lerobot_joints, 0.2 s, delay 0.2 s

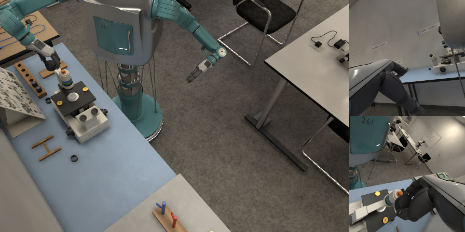R joints 66 52 -45 111 102 -86 -32, 400 -188 413, 0 -1 -100, 5 100 -1, 38, tips 15 19 124, 21 72 125, 4 74 125. L joints -46 4 59 82 123 -94 -88, 45 400 150, 46 -58 -67, -83 -1 -55, 96, tips 15 12 123, 21 -106 124, 4 -106 125. Torso joints 423. Base. Camera 1173 556 1471, -54 -11 -84, -28 96 6
{"right_j1.pos": 65.8, "right_j2.pos": 52.0, "right_j3.pos": -45.2, "right_j4.pos": 110.9, "right_j5.pos": 102.3, "right_j6.pos": -86.4, "right_j7.pos": -32.3, "right_grip.pos": 40, "right_thumb_x.pos": 14.8, "right_thumb_y.pos": 19.3, "right_thumb_z.pos": 124.3, "right_index_x.pos": 21.1, "right_index_y.pos": 71.6, "right_index_z.pos": 125.1, "right_middle_x.pos": 3.6, "right_middle_y.pos": 73.5, "right_middle_z.pos": 125.1, "left_j1.pos": -46.1, "left_j2.pos": 4.0, "left_j3.pos": 59.1, "left_j4.pos": 81.7, "left_j5.pos": 123.3, "left_j6.pos": -93.9, "left_j7.pos": -87.8, "left_grip.pos": 100, "left_thumb_x.pos": 15.2, "left_thumb_y.pos": 12.0, "left_thumb_z.pos": 123.1, "left_index_x.pos": 21.2, "left_index_y.pos": -105.7, "left_index_z.pos": 124.2, "left_middle_x.pos": 4.1, "left_middle_y.pos": -106.2, "left_middle_z.pos": 125.3, "t1.pos": 422.8, "forward.pos": 0.0, "left.pos": 0.0, "turn_left.pos": 0.0}

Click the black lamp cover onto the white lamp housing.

{"right_j1.pos": 63.7, "right_j2.pos": 47.9, "right_j3.pos": -48.1, "right_j4.pos": 114.7, "right_j5.pos": 96.3, "right_j6.pos": -81.8, "right_j7.pos": -26.1, "right_grip.pos": 24, "right_thumb_x.pos": 16.7, "right_thumb_y.pos": 52.3, "right_thumb_z.pos": 114.3, "right_index_x.pos": 20.3, "right_index_y.pos": 50.5, "right_index_z.pos": 118.5, "right_middle_x.pos": 4.1, "right_middle_y.pos": 60.2, "right_middle_z.pos": 121.2, "left_j1.pos": -46.1, "left_j2.pos": 4.0, "left_j3.pos": 59.1, "left_j4.pos": 81.7, "left_j5.pos": 123.3, "left_j6.pos": -93.9, "left_j7.pos": -87.8, "left_grip.pos": 100, "left_thumb_x.pos": 15.1, "left_thumb_y.pos": 12.0, "left_thumb_z.pos": 123.1, "left_index_x.pos": 21.2, "left_index_y.pos": -105.7, "left_index_z.pos": 124.2, "left_middle_x.pos": 4.1, "left_middle_y.pos": -106.2, "left_middle_z.pos": 125.3, "t1.pos": 422.8, "forward.pos": 0.1, "left.pos": 0.1, "turn_left.pos": 0.0}
